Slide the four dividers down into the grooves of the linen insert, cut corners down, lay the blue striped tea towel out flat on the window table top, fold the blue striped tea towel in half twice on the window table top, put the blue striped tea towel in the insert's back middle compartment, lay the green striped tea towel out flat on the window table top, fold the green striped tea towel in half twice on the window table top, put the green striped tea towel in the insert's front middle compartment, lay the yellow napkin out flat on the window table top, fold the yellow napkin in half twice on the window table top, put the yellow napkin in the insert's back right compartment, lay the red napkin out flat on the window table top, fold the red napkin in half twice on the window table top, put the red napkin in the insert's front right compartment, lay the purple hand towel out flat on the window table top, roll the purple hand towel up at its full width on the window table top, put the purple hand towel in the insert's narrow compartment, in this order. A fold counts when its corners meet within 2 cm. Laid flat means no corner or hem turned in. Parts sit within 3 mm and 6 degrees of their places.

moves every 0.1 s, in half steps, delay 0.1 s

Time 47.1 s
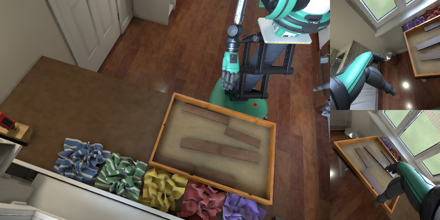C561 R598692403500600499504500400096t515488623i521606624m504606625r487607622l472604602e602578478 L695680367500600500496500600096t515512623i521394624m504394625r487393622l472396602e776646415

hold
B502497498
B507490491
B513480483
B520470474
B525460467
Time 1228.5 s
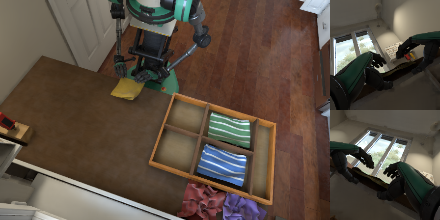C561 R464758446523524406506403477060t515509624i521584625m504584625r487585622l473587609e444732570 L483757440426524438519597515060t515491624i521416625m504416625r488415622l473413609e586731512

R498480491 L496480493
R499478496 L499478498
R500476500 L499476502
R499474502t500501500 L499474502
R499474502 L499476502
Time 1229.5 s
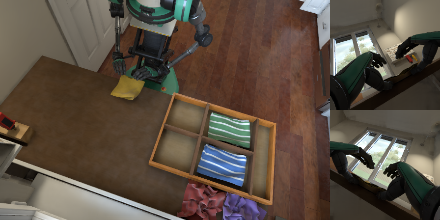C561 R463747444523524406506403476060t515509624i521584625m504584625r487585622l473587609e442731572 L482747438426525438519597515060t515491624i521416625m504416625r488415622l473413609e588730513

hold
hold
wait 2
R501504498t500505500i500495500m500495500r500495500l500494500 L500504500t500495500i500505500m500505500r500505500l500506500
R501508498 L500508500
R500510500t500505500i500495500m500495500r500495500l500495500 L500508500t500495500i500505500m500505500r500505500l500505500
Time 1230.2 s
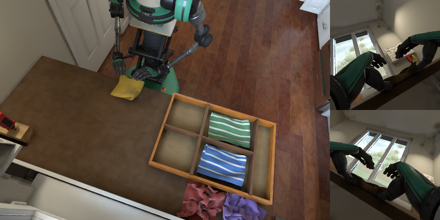C561 R463747443523524406506403477058t515510624i521583625m504583625r487583622l473585609e442732572 L482747438426524438519597515058t515490624i521417625m504417625r488416622l473415609e588730513

R500510500t500504500i500495500m500495500r500495500l500495500 L500508500t500496500i500505500m500505500r500505500l499505500
R500510500t500504500i500495500m500495500r500495500l500495500 L500508500t500496500i500505500m500505500r500505500l500505500
R502508499t500504500i500495500m500495500r500495500l500495500 L501508498499502502500t500496500i500505500m500505500r500505500l500505500
R502508501t500504500i500495500m500495500r500495500l500495500 L501508498t500496500i500505500m500505500r500505500l500505500
R500508500498500499500t500504500i500495500m500495500r500494500l500495500 L501508498t500496500i500505500m500505500r500505500l500505500
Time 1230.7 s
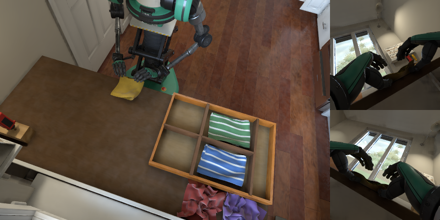C561 R463750443523524406506403477041t515518624i521574625m504574625r487575622l473576609e443732571 L482749438425524438518597515042t515482624i521425625m504425625r488424622l473424609e587730512

R498508499t500503500i500495500m500495500r500494500l500495500 L501508498t499497500i500505500m500505500r500505500l500505500
R499508498t500503500i500495500m500495500r500494500l500495500 L501510498t499497500i500505500m500505500r500505500l500505500
R501510498t499503500i500495500m500495500r500494500l500495500 L501510498t499497500i500505500m500505500r500505500l500505500
R501510498t499502500i500495500m500495500r500494500l500495500 L501510498498500499500t499498500i500505500m500505500r500506500l500505500
R499510498t499502501i500495500m500495500r500494500l499495500 L501510498t499498501i500505500m500505500r500506500l500505500
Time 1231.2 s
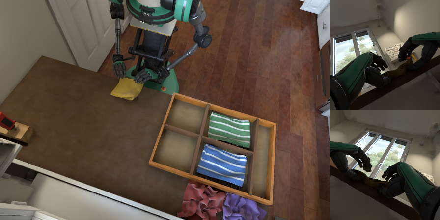C561 R463752443523523405506403478023t516528624i521565625m504566625r487564622l473567609e443733570 L482752438425524438518597515023t516472624i521434626m504434625r488433622l473433609e587731511

R499510498t499501501i500495500m500495500r500494500l499496500 L499510498t499499501i500506500m500505500r500506500l500505500
Rt499501501i500495500m500495500r500494500l500495500 L499508498t498499501i500506500m500505500r500506500l500505500
Rt499501501i500495500m500495500r500494500l500495500 Lt498499501i500506500m500505500r500506500l500505500
Rt499502501i500495500m500495500r500494500l500495500 Lt499499501i500506500m500505500r500506500l500505500
Rt499502501i500495500m500495500r500494500l500495500 Lt499498501i500506500m500505500r500506500l500505500
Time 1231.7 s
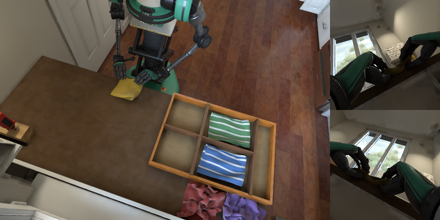C561 R463753443523523406506403477009t516534624i521558626m504558625r487556622l472560609e443733569 L483753438425523438519597514008t516465624i521442626m504442625r488442622l473441609e587731511

Rt499504500i500494500m500495500r500494499l500495500 Lt499497501i500506500m500505500r500506500l500505500
Rt500505500i500494500m500495500r500495499l500495500 Lt499496500i500507499m500505500r500506499l500505500
Rt500506500i500494499m500495500l500495500 Lt499494500i500507498m500506500r500505499l500505500
Rt500507499i500494498m500494499l500495500 Lt499496499m500506499l500504500
Rt501511497i499493497m500496498 Lt500489496i499508497m500503498
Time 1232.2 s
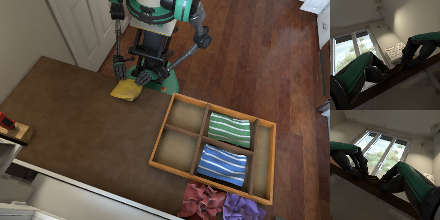C561 R463753443523523406506403477001t515536626i522552626m504552626r487548621l472552609e443733569 L482753437425523438518597514001t516464626i521448626m504448626r488451622l473449609e586731511

Rt502522492i498486495m501493496 Lt501477492i499514495m500506496
Rt503532486i497481492m501491495 Lt503467486i498518492m501508495
Rt504533485i497480491m501490495 Lt503465484i497519491m501509495
Lt502466485
Lt502471488i497518493m501508496
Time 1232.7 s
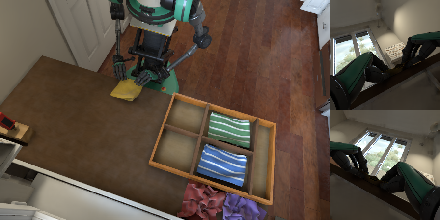C561 R463753443523523406506403477000t515537626i522551626m503552627r487548622l472549609e443733569 L482753437425523438519597514000t516463625i522448626m504449626r488452622l473451609e586731511

Lt501479492i498514494m501506497
Rt504533485 Lt500482494i498513495m500505497
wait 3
L500498500
R500496500502500501500m502489494 L500494500502500501500
R498492499504500499500 L501492498504500499500
R500488500 L501488498505500497500
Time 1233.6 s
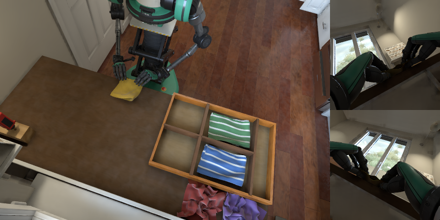C561 R463753443523524406506403477000t515537625i522551626m504552627r487548622l472549609e443733569 L482753437425523438518597515000t516463626i521447626m503448626r488452622l473451609e587731511

R500486500504502499500 L500488500505498497500
R500488500505502497500 L500486500504498499500
R498486499505500497500 L500488500504500499500
R498486499504500499500 L498486499505500497500
R500486500504500499500 L498486499505500497500
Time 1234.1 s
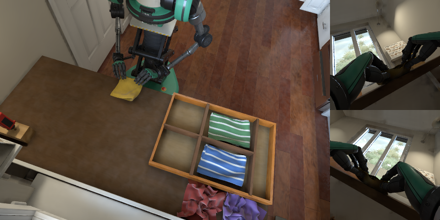C561 R463750443523528407504404472000t515537625i522551626m506552627r487548622l472549609e442732572 L482750437426528439520596519000t516463626i521447626m503448626r488452622l473451609e588730513

R500488500505500497500 L500486500504500499500
R500488500505500497500 L500488500504500499500
R500488500504500499500 L501490498504500499500
R500490500 L501490498504500499500
R500494500502500501500 L502494501
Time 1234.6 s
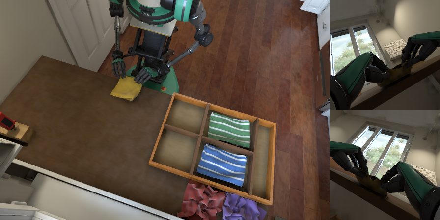C561 R463747443523531408502405469000t515537625i522551626m506552627r487548622l472549609e442731573 L482747437426531440521595523000t516463626i521447626m503448626r488452622l473451609e589729514

hold
hold
hold
R499494498504500499500 L497492495504500499500
R498486493507500496500 L496484493507500498500
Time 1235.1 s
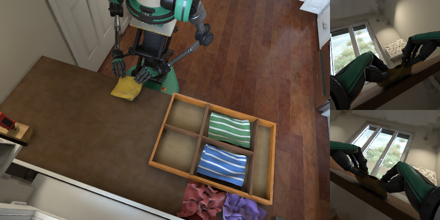C561 R463747443523532408503405468000t515537625i522551626m506552627r487548622l472549609e441731574 L482746437426532441521595524000t516463626i521447626m503448626r488452622l473451609e590729514

R497476489512500495500 L494476490512500495500
R496470484514500494500 L496470486514498494500
R495464482518500495500 L495462480519498493500
R495460480521500493500 L494458477521500493500
R494456477521500493500 L492456477521500493500
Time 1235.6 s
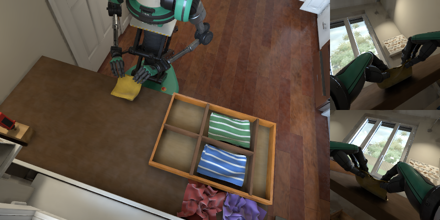C561 R462741440525541412499410457000t515537625i522551626m506552627r487548622l472549609e437730574 L481740434428542444525590535000t516463626i521447626m503448626r488452622l473451609e589729517

R493456475521500493500 L492454477521500493500
R491456473523500494500 L491452474521498491500
R491454473522500496500 L490450470520498489500t501480493
R490452470521500498500 L488452468518500488500
R486450467521500500500 L487452465518500488500e434524477
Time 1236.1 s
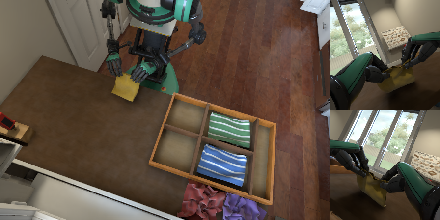C561 R460731433528556422494420440000t516537625i522551626m506552627r487548622l472549609e427731567 L479729427432556453531580551000t516463626i521447626m503448626r488452622l473451609e578733521

R485452465520502502500 L488454463516498488500t501482494e442522456
R487454465520502504500 L488452461515498485500t501480493e455518437
R488454463520500504500 L489454464515498485500t501482494e466512422
R488452461520500504500 L489452464514498487500t501480493e475504412
R487456459518502503500 L488456461512498487500t501482494e480498401
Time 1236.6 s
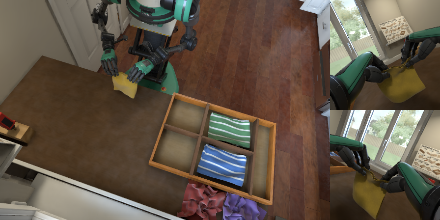C561 R457719425526570433495432427000t515537625i522551626m506552627r487548622l472549609e414730549 L476718418440570462539568562000t516463626i521447626m503448626r488452622l473451609e564738508

R487458457518502503500 L485458456512500487500e484488394
R486464454516500502500 L484464454512500487500e486480394
R486466454515500504500 L484466454510500488500t501480493e479476405
R485474452513500504500 L482474453508498488500t501482494e483472412
R484476448512502503500 L483476451507498490500e489466416
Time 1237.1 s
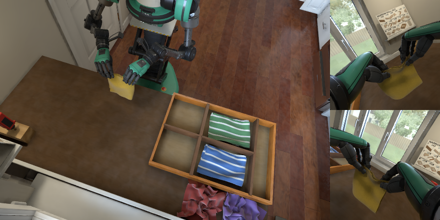C561 R453710414524580445496444417000t515537625i522551626m506552627r487547621l472549609e409726527 L472708407448580470546556569000t516463626i521447626m503448626r488452622l473451609e560735482

R484480446512502503500 L484478448507500491500t501479492i499514494m501506497e485464427
R486482446511500505500 L484480448507500491500t502476491i499516494m501507497
R484482446511500505500 L483480449505500491500t502473489i498517493m501508496
R484480448509500505500 L483480451505500489500t502471487i496518492
R485482456507500504500 L483482456505500491500t501472489i496517493e484462448
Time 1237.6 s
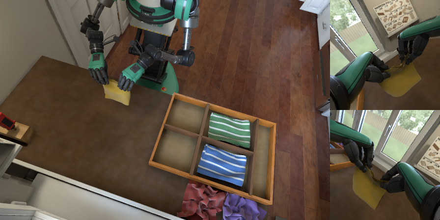C561 R449705400521586454497453412000t515537625i522551626m506552627r487547621l472549609e408719510 L468703394456586475550547573000t517463626i524448626m504448626r487451622l473451609e554726464

R489484464508500502500 L488486463504498493500t501470488e499460452
R493490473506502502500 L493490473503498497500t502468485i496520491m501509495e503470468
R497490482 L495490482502500499500t504467484
R498496493502500501500 L498496491t503470487i502519492m500509496
Lt500479492i499515494m500507497
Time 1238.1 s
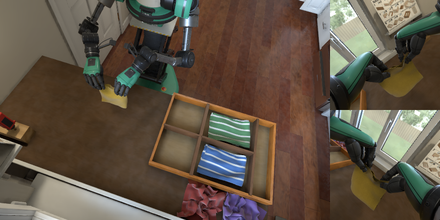C561 R447702391519589459498459409000t515537625i522551626m506552627r487547621l472549609e410714500 L465700385461590478553541575000t517462625i521447626m505448626r488452622l473451609e552718454

Lt499482494i499513495m500505498
hold
hold
hold
hold
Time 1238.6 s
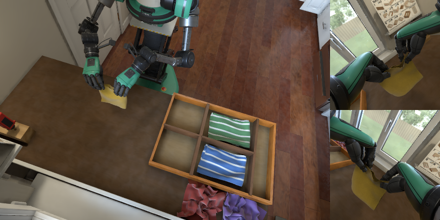C561 R446702391519590460498459409000t515537625i522551626m506552627r487547621l472549609e410713500 L465700385461590478553541574000t517463626i521447626m504448626r488452622l473451609e552718454

hold
hold
hold
hold
B501502500
B503509500
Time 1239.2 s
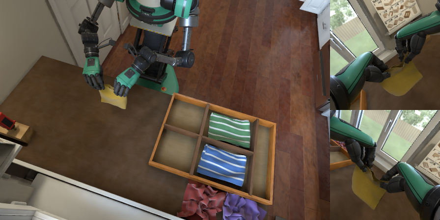C561 R446702391519590460498459409000t515537625i522551626m506552627r487547621l472549609e410713500 L465700385461590478553541574000t517463626i521447626m504448626r488452622l473451609e552718454

B507519500
L505500497500500500500 B510528500
B513537500
B516545500
B519552499
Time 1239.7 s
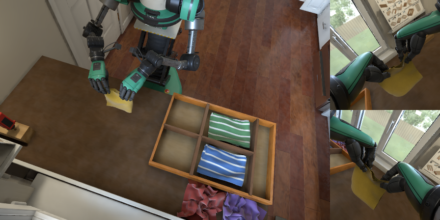C561 R455702384519589460498459409000t515537625i522551626m506552627r487547621l472549609e419713493 L474700378462590478553541574000t517463626i521447626m504448626r488452622l473451609e561718447

B521557499
B522562499
B524565500
B524568500
B525568500
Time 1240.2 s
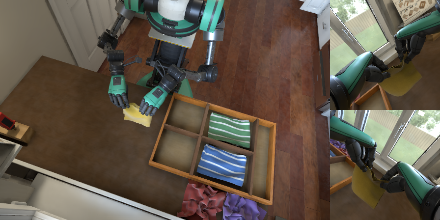C561 R480702365519590460498459409000t515537625i522551626m506552627r487547621l472549609e444713473 L499700358461590478553541574000t517463626i521447626m504448626r488452622l473451609e586718427

B524567499
B524564500
B522561500
B520556500
B517550499
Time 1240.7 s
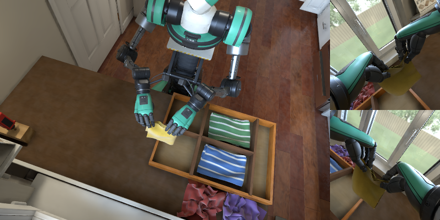C561 R509702342519590460498459409000t515537625i522551626m506552627r487547621l472549609e472713451 L527700336461590478553541574000t517463626i521447626m504448626r488452622l473451609e614718405

B515542500
B513534500
B509525500
B506516500
hold
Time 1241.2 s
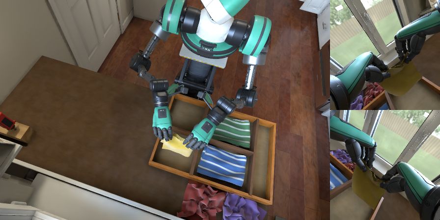C561 R527702328518590460498460409000t515537625i522551626m506552627r487547621l472549609e490713437 L545700322461590478553541574000t517463626i521447626m504448626r488452622l473451609e632718391

hold
hold
hold
hold
L502500499
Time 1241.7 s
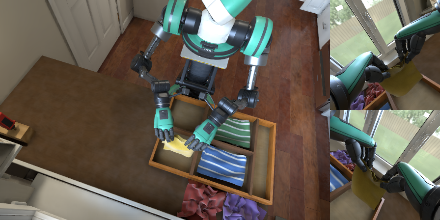C561 R527702328519589459498459409000t515537625i522551626m506552627r487547621l472549609e491713436 L545700322461590478553541574000t517463626i521447626m504448626r488452622l473451609e632718390

hold
hold
hold
hold
R499504498 L501504498
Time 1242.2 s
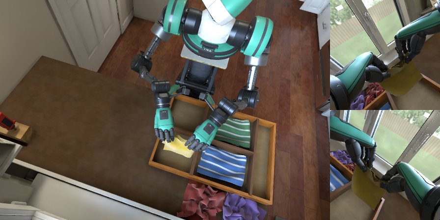C561 R527702328519590460498459409000t515537625i522551626m506552627r487547621l472549609e491713436 L545700321461590478553541574000t517463626i521447626m504448626r488452622l473451609e632718390

R497508495 L500510494
R496516491 L496518491
R493520488 L495522488
R492526485 L494528486
R492528483 L494530484
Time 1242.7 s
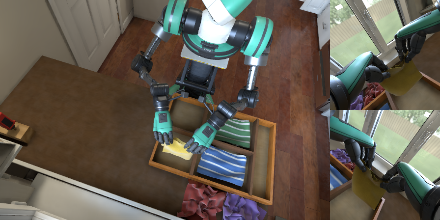C561 R526705325519590460498459409000t515537625i522551626m506552627r487547621l472549609e491714437 L545704319461590478553541574000t517463626i521447626m504448626r488452622l473451609e632718391

R492530483 L495532482
R494530484 L493532481
R496532486 L494534484
R496532486498500501500 L495534488
R496534493 L496536493
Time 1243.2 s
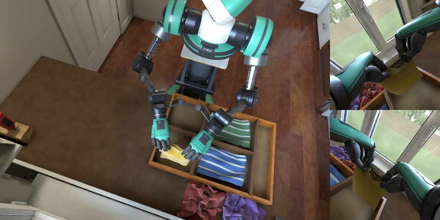C561 R524714321519590460498459409000t515537625i522551626m506552627r487547621l472549609e492715437 L543713315461590478553541574000t517463626i521447626m504448626r488452622l473451609e632719392

R497536497 L497536497
R498536501 L500536500
R499536504 L503534503
R502536509 L504536507
R505534512 L504536514
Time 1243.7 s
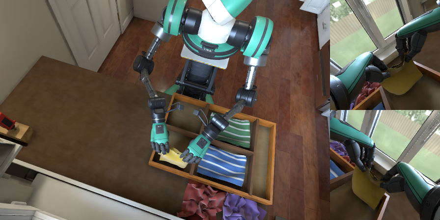C561 R524723321518589459498458409000t515537625i522551626m506552627r487547621l472549609e493718440 L543722314461590478553541574000t517463626i521447626m504448626r488452622l473451609e632722395

R507534519 L507532519
R506532523 L509530519
R508530523 L509530521
R509530521 L509532521
R508530523 L508530523
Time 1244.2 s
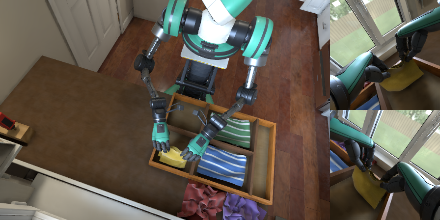C561 R526733326518589459498458409000t515537625i522551626m506552627r487547621l472549609e494723447 L545732319461590478553541574000t517463626i521447626m504448626r488452622l473451609e636727401

R507528525 L507528525
R509526526 L509526527
R509524526 L509524526
R509524527 L509524526
R508526529 L507524527
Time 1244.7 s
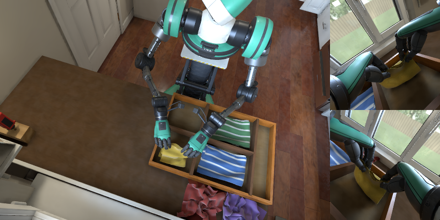C561 R528739332518589459498458409000t515537625i522551626m506552627r487547621l472549609e494725452 L547738325461589478553541574000t517463626i521447626m504448626r488452622l473451609e640729406

R510524530502500501500 L508524529
R510520530 L511522528
R509516526 L509518526
R509514521 L509514521
R506512516 L506510516m500506497
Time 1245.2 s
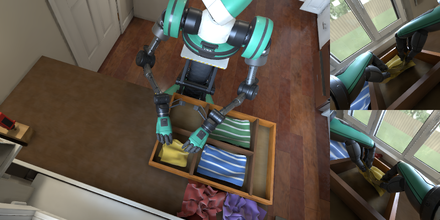C561 R530744339518589459498459409000t515537625i522551626m506552627r487547621l472549609e495728460 L549744332461589478553541574000t517463626i521447626m504448626r488452622l473451609e643732413

R503508511 L503506511
hold
L501502502
hold
hold
